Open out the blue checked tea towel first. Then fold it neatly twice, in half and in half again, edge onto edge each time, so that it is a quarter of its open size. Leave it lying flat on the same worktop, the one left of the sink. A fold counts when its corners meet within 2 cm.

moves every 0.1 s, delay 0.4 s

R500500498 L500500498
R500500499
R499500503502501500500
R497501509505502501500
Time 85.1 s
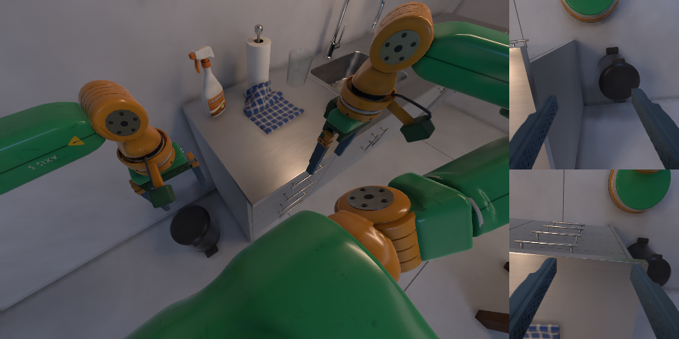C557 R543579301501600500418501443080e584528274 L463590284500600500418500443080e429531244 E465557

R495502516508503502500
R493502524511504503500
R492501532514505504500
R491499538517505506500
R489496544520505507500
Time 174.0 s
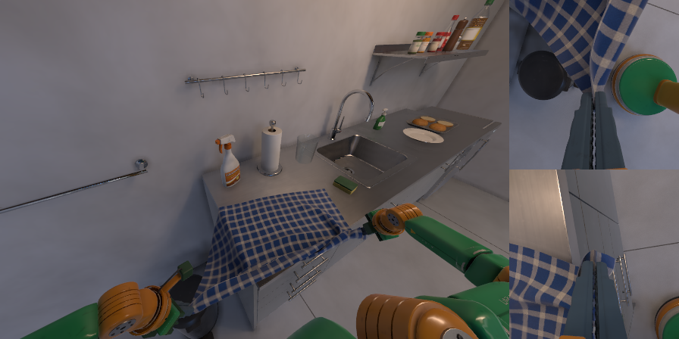C538 R601642330515591538524534409002e591569260 L460640275515597522583500444002e414573228 E470538

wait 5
R502499501501497498500 L506501495503505500500
R504499504501494495500 L512502492506510499500
R506499506502493493500 L516502489509513498500
R507499507502492492500 L517502488510513498500
R508499508502491491500 L520502487511514499500
R508499510502491490500 L521502487512516499500
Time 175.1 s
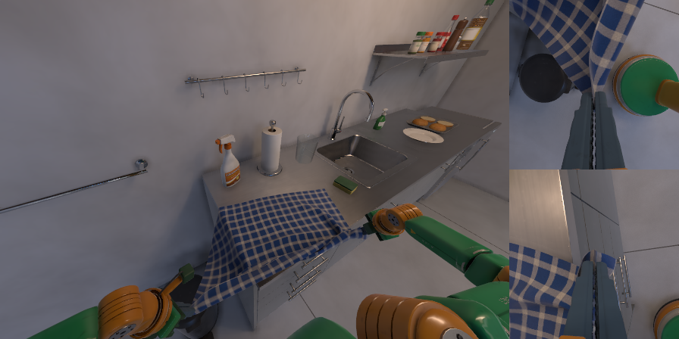C538 R602642331516591539527534410002e592569260 L461641274516596524580502440002e414573227 E470538

R509499510502491489500 L521502488512516500500e500507493
R508499510502491489500 L520503489513516500500e502503498
R508499510501492489500 L520503491513515500500e501501501
R508499512501493489500 L518503492514515501500e502502502
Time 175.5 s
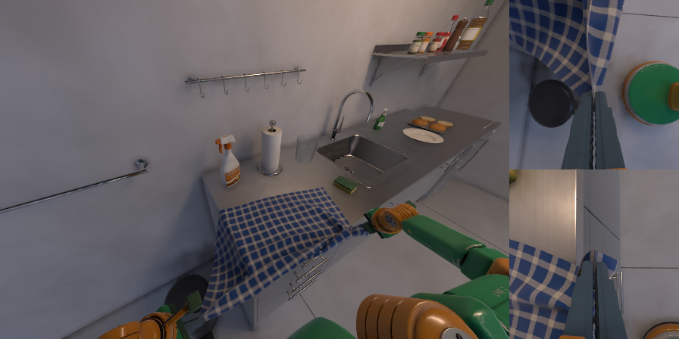C538 R605642334521587543542532415002e591568262 L469642270522591534567511426002e413576223 E470538

R508498514501494489500e494492519 L517503495515515502500e503508500
R507499516501494490500e491484528 L518503497516515502500
R505502518500494490500e484484535 L518503498517514503500
R503503520500494489500 L518502499519513505500
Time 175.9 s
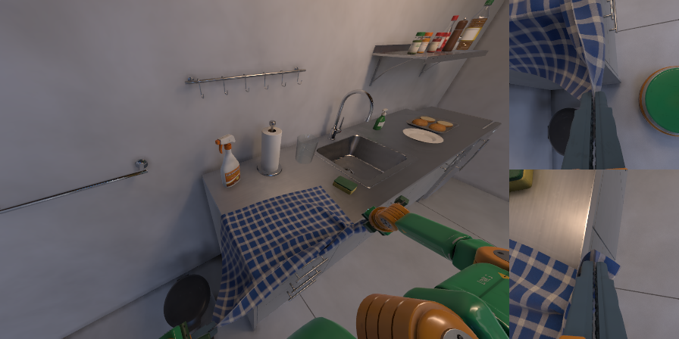C538 R609642339529583548556526422002e590567266 L478643267531584545549527417002e413579221 E470538

R503502521500494488500 L517503500520511505500
R503503521500495489500 L517503501519510505500
R503503519500496490500 L515504500516508505500
R502503516500496492500e482514514 L512504500513506505500
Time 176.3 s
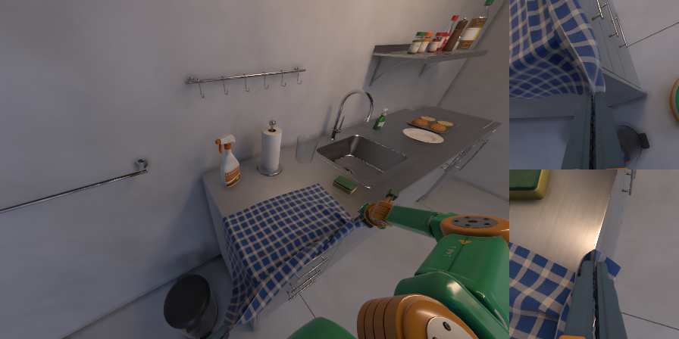C538 R612642347537577552566517427002e586562277 L485644266537573557530549418002e415584220 E470538

R501502511500497494500 L508505500508504503500
R501504506500498495500 L505506500504502502500
R500508503500498497500 L502510500502501501500
R500513501500498498500 L500513499
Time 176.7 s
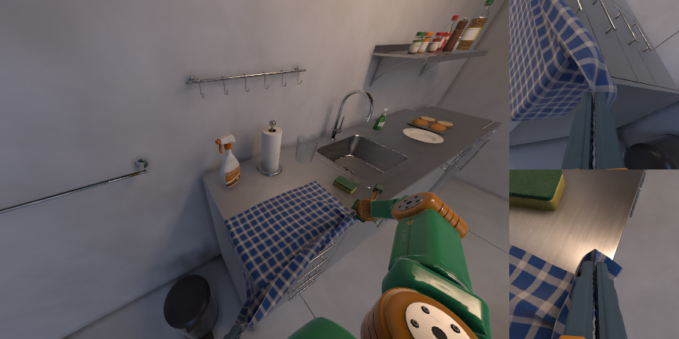C538 R614643357544571554573506432002e576563289 L492646267540561569515570430002e420592217 E470538

R501515499499499498500 L500513499
R500514499 L501511499
R498509499500500499500
L501502500
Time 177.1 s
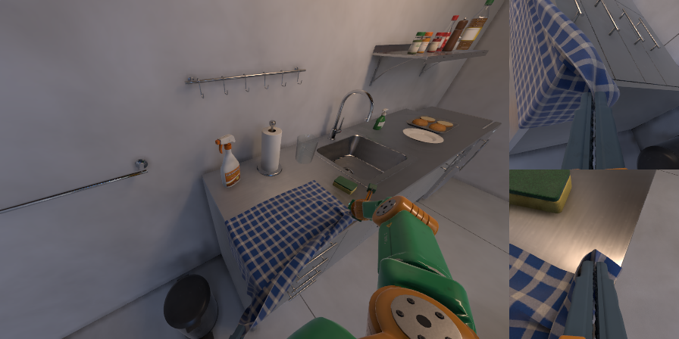C538 R614645360546569556576502435002e571569292 L494649267540557571511574434002e423595216 E470538

hold
hold
hold
hold
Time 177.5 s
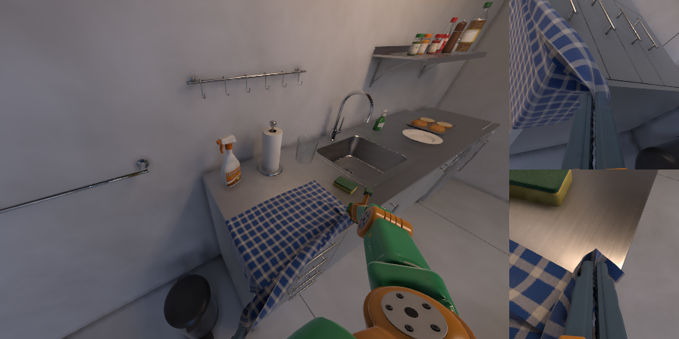C538 R615648362548567557577500436002e567577294 L495653268541557571511574434002e426597217 E470538

L502501503
L503501505
hold
hold
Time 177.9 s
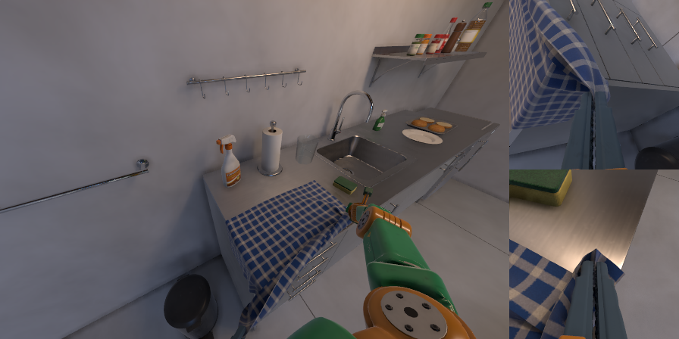C538 R615648362548567557577500436002e566577294 L495653268540557571511574434002e426597217 E470538

hold
R501501499499500501510
R500497500499499501538
R500493501
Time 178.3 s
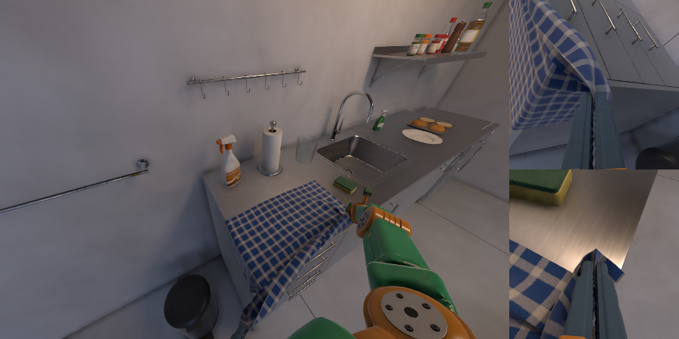C538 R615648362548567557577500436002e566577294 L495653269540557571511574434002e426597218 E470538

R499488497500499501515
R496476492500498501500
R490466489500496501509e535469478
R478469490499493502500e533477473
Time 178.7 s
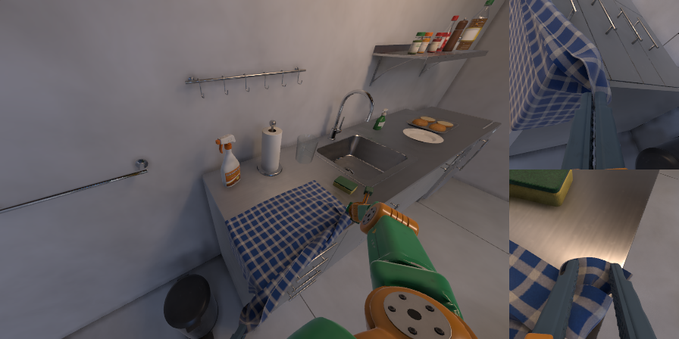C538 R614648361547568556577499436040e567575293 L495653268540558571511574434002e425597216 E470538

R467475495498489502508
R451482498496485502500
R437485501495482503507
R430489501494480503500
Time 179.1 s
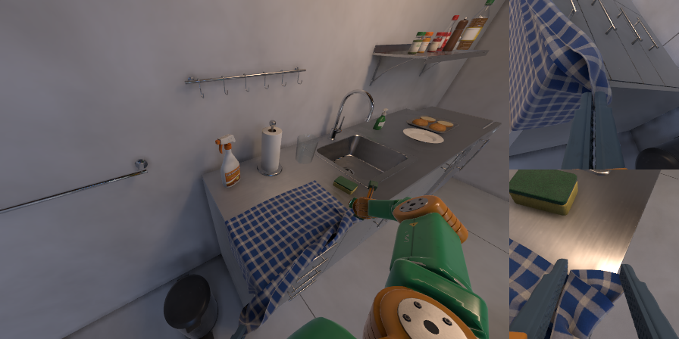C538 R612639358544569557579500439056e577564288 L495653268540557571511574434002e425597216 E470538

R429493500493478503504 L499500499
R432498499493478502500
R436505497493479502503
R437513496492479502500
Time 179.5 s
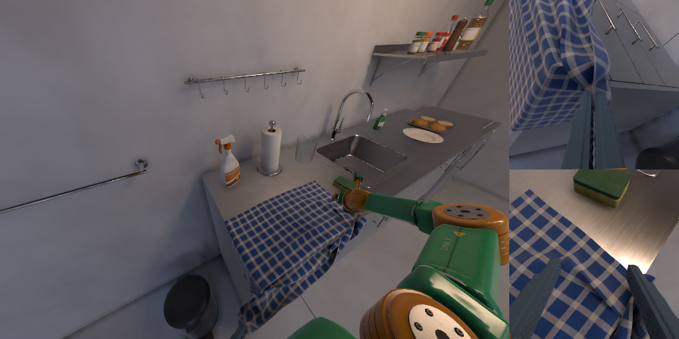C538 R590632358529574560590500457071e583560281 L494653268540558571511574434002e425597216 E470538

R438519496492478502500
R444523496492480501500
R453524495494483501500
R468522496496488501500
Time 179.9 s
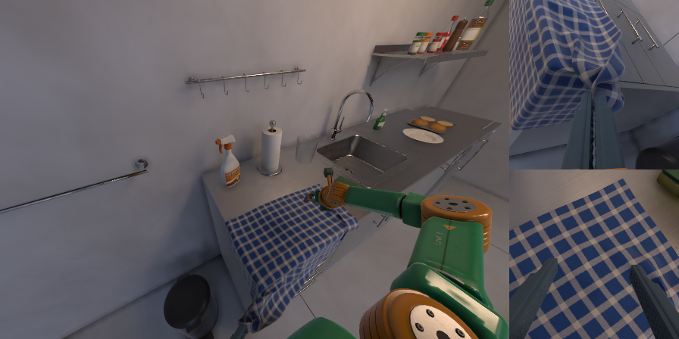C538 R566632358512580559598499482078e581560285 L495653268540557571511574434002e425597216 E470538

R482520497498493501500
R491519498499496501500
R495518498500497501500
R497515498500498500500e490505505
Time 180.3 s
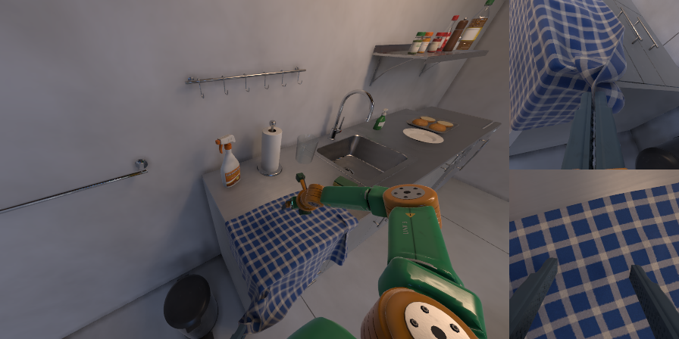C538 R542641358495586551599499511078e572562293 L495653268540558571511574434002e426597216 E470538

R497512498
R498506499500499500500
hold
R499505499
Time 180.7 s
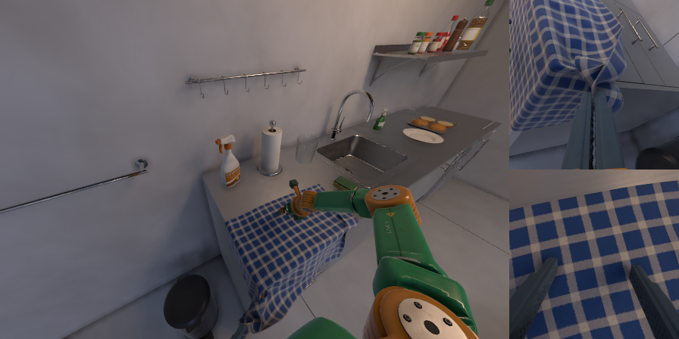C538 R539649358492586550599500517078e567565296 L495653268540558571511574434002e426597216 E470538

hold
hold
hold
hold
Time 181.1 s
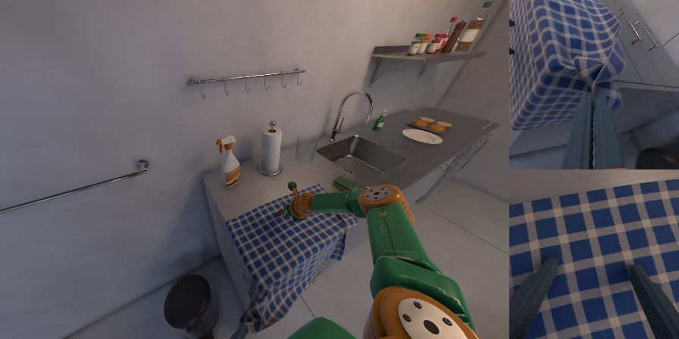C538 R539651359492586550598498518078e565566298 L495654269540557571511574434002e426597218 E470538

hold
hold
hold
hold
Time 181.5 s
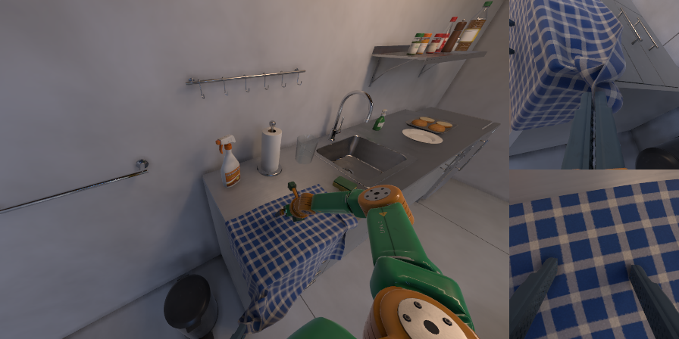C538 R538651359492586550598498518078e564566298 L495654269540557571511574434002e426597218 E470538

hold
hold
hold
hold
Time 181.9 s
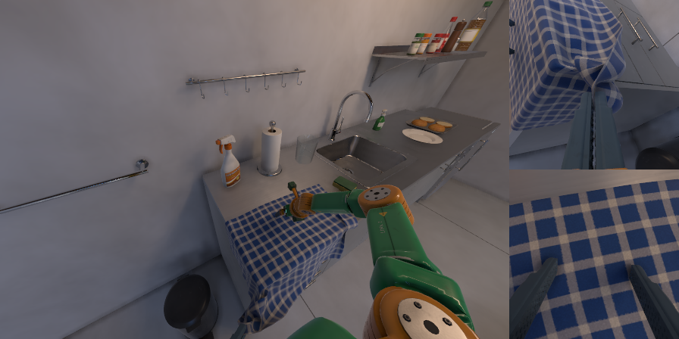C538 R538651359492586550598498518078e564566298 L495654269540557571511574434002e426597218 E470538

hold
hold
hold
hold
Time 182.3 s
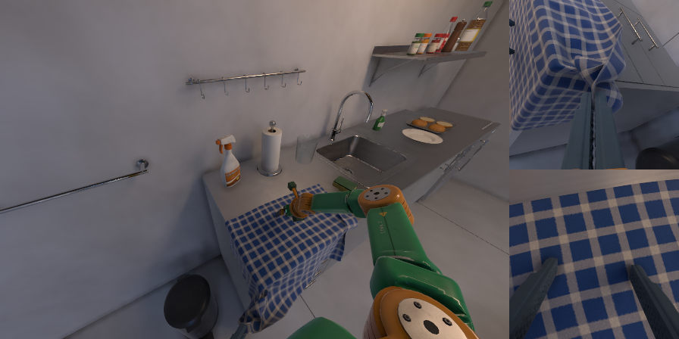C538 R538651359492586550598498518078e564566298 L495654269540557571511574434002e426597218 E470538

hold
hold
hold
hold
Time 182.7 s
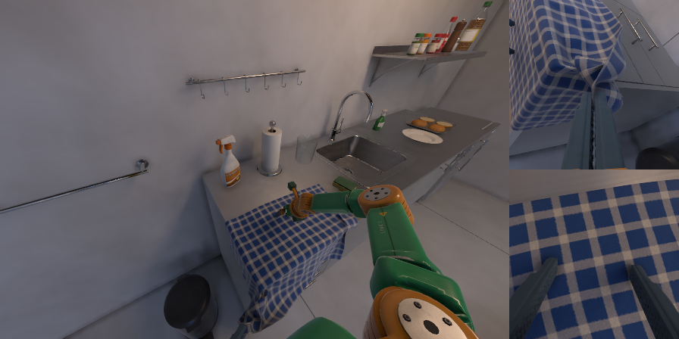C538 R538651359492586550598498518078e564566298 L495654269540557571511574434002e426597218 E470538

hold
hold
hold
hold
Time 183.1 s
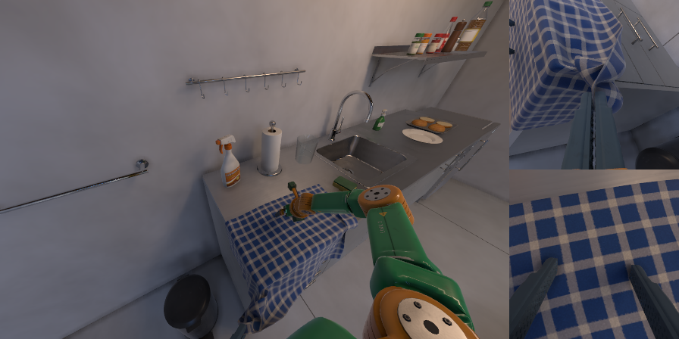C538 R538651359492586550598498518078e564566298 L495654269540557571511574434002e426597218 E470538

hold
hold
hold
R499504499e501503500 L500500501e498502501
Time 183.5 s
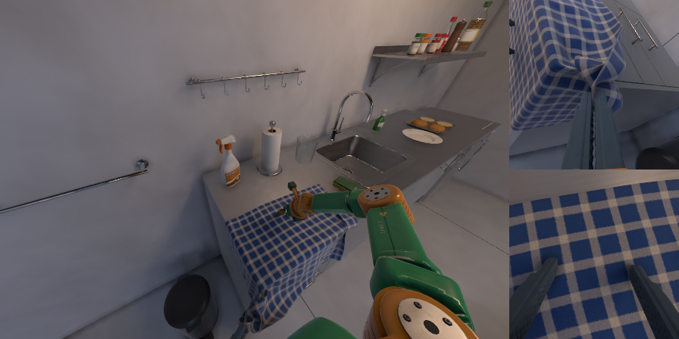C538 R538651359492586550598498518078e564566298 L495654269540557571511574434002e426597218 E470538

Re503505499 Le497505501
Re505507498 Le495508502
R500504500e506509497 L500499501e495511502
R500503500499500501500e507511497 Le495512503
Re507512496 L500500501e495513503
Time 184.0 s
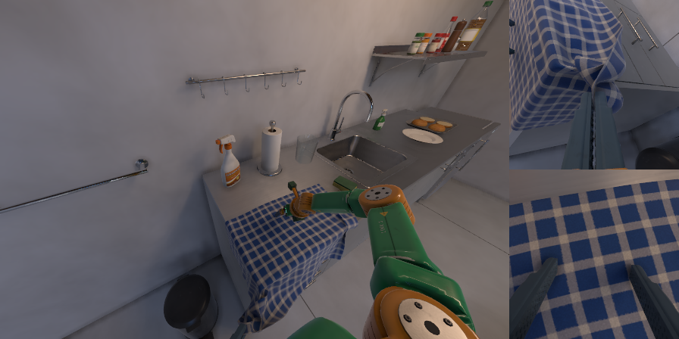C538 R538650359492586550598499518078e565565298 L495653269540558571511574434002e425596218 E470538

Re507511496 Le496513503
R500504499e505510497 L500501501e497511502
Re504508498 Le498508502
hold
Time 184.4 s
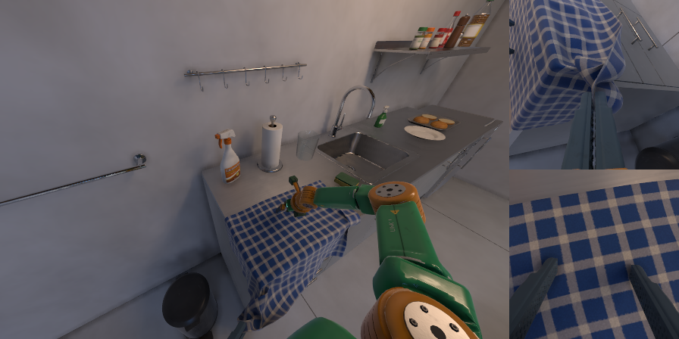C538 R539643359492586550598499518078e567562297 L495646269540558571511574434002e424594219 E470538

hold
R500504500
hold
hold
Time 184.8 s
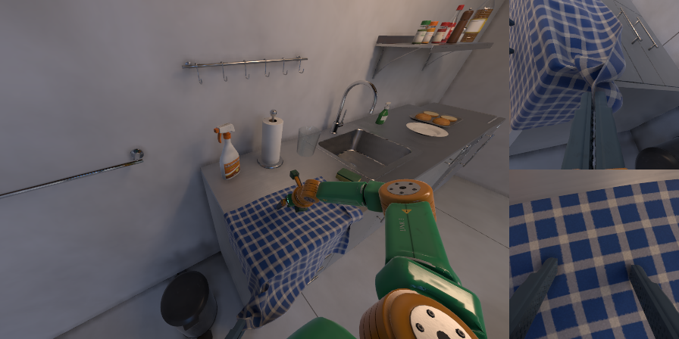C538 R538637359492586550598499518078e570560296 L495640269540558571511574434002e422592220 E470538

R499504507501500501500 L501501501
R497505514502500502500
R496505519503500502500 L501501501
R495506522504499502500 L502501501
R494506525505499503500 L502501502
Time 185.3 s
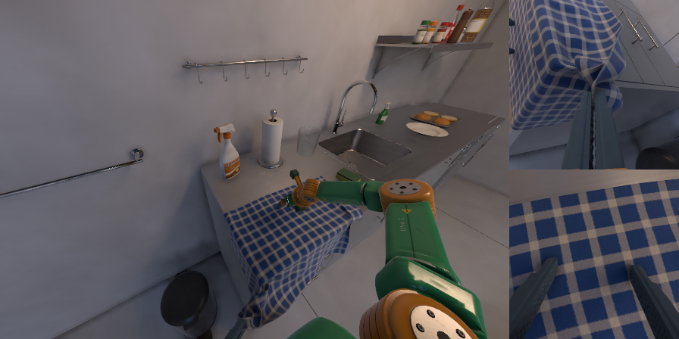C538 R538637359492586550598499518078e570560296 L495640269540557571511574434002e422592220 E470538

R495507526504500503500 L502501503
R495507526504500503500
R495507526505500503500 L502501504
R495508526506500503500 L503501505
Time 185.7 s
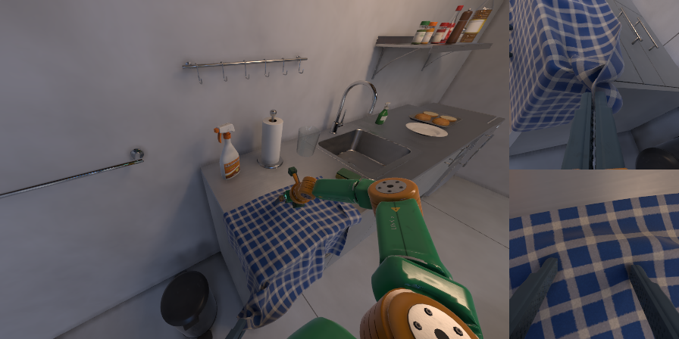C538 R537637367491584554598499518078e566562299 L495640269540557571511574434002e422593221 E470538

R494508527506500503500 L503501505e502501507
R494508527506499503500 L503501505e502499510
R494508526506499503500 L503501507e503498510
R495507523505500503500 L503501507
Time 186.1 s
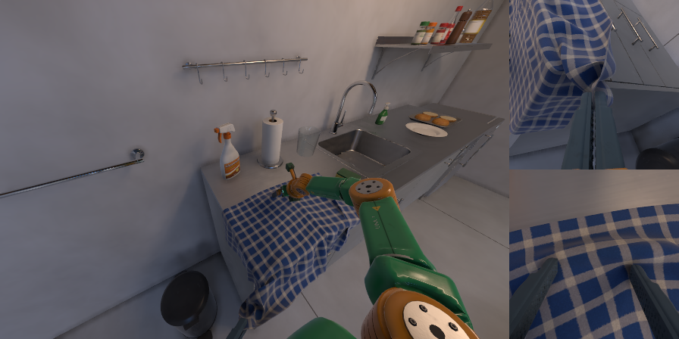C538 R535637377490579560598499518078e559565302 L496640270540557571511574434002e423593222 E470538

R496508516503500503500e464524495 L503502506
R498509506e474516496
R499510499e490508497
Re500503498
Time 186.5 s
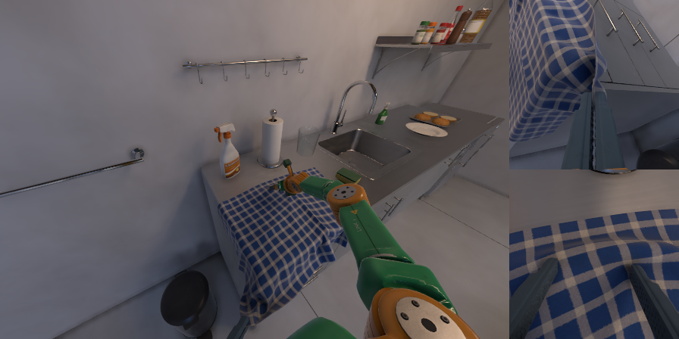C538 R533636388488572568598499518078e549571304 L497639271540557572511575434002e424593225 E470538

hold
L501501503
hold
hold
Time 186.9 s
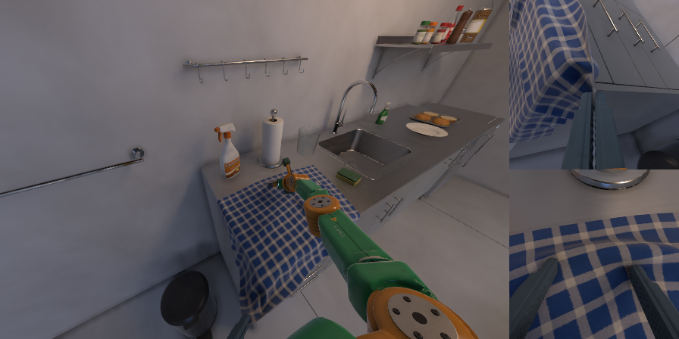C538 R533636392488569571598498518078e539577303 L498640272541557571511574434002e425593226 E470538

hold
L500502504
hold
L501501504
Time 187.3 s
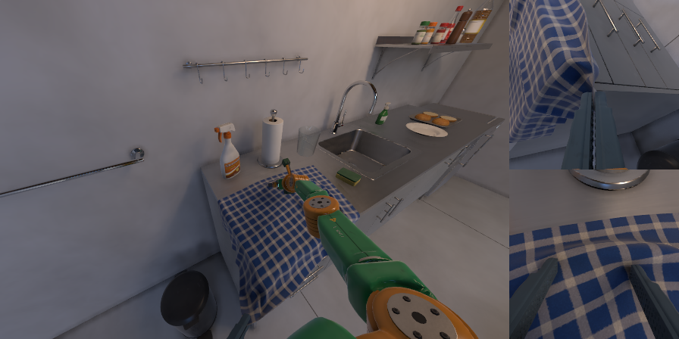C538 R533636392488568572598498518078e539577303 L498640272540557571511574434002e425593226 E470538

hold
hold
hold
hold
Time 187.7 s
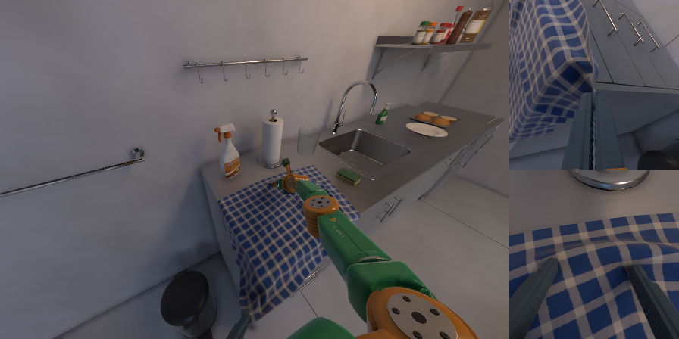C538 R533636392488568572598498518078e539577303 L498640272541557571511574434002e425593226 E470538

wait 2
R498499500498500502496e524487503
R499495495497501502500
R502492490
R503487486497501502496
R505477483498502501500
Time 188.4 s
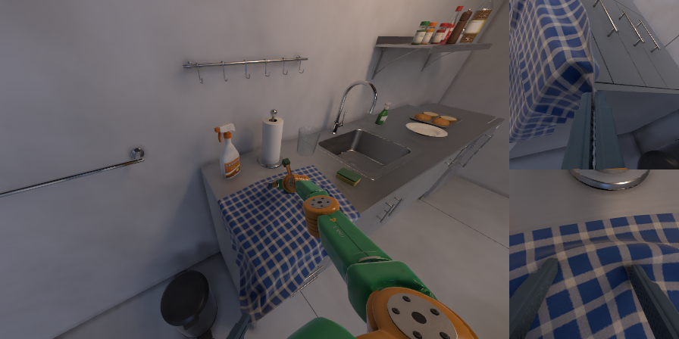C538 R533636392488569572598498518078e539577303 L498640272540557571511574434002e425593226 E470538

R509470480498504500500
R520469477498507499500
R532470476497510499496
R545471474496512500500
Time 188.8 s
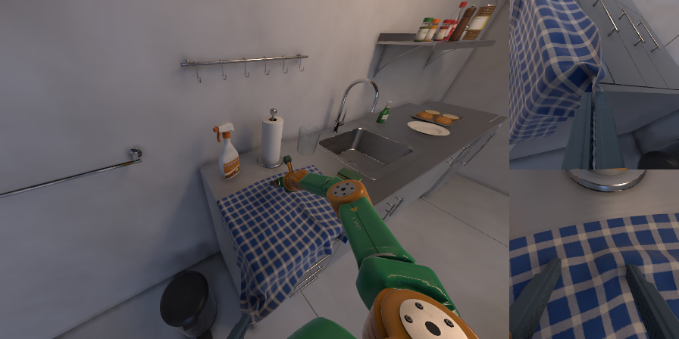C538 R533632387488571570599500516070e550567301 L497640270540558571511574434002e424592223 E470538

R553471472496514500500
R558474470497515499500
R560477469497515499500
R559483470497515499500
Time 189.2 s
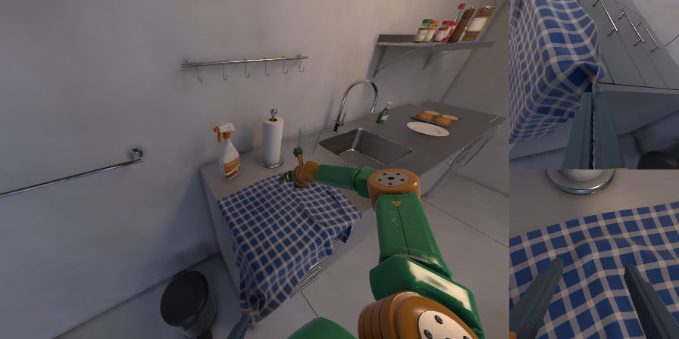C538 R543620379496573568600501505066e565557298 L498640271541557571511574434002e424592224 E470538

R556490470498514499497
R553496470499512499500
R552499469500512499500e515516467
R552501467500512499500e512517467
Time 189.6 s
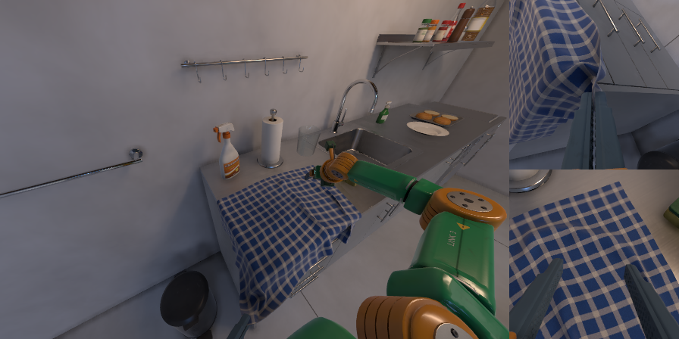C538 R566610367509576564599501485066e581556285 L497640271541557571511574434002e424592224 E470538

R551503466500511499500
R549503467500510498500
R547503469501510498500
R541503472501509498500
